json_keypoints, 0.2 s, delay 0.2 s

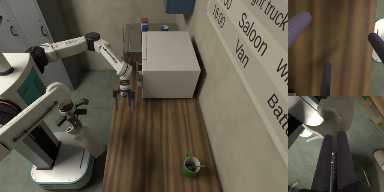R 392 -183 1052, 5 0 -100, 100 0 5, 12. L 622 18 930, 2 -52 -85, -97 -22 12, 110. Camera 725 -676 1842, 1 66 -75, 100 -1 0
{"right": {"points": [386.4, -182.6, 1172.1, 376.4, -182.6, 1051.4, 408.1, -182.6, 1053.0]}, "left": {"points": [619.9, 80.9, 1031.8, 558.9, 3.6, 937.3, 685.0, 32.4, 922.0]}}

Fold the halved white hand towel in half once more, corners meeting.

{"right": {"points": [443.5, -182.9, 1149.4, 434.1, -182.9, 1029.0, 461.1, -182.9, 1030.0]}, "left": {"points": [619.9, 81.1, 1031.8, 558.8, 3.6, 937.3, 684.9, 32.4, 922.0]}}
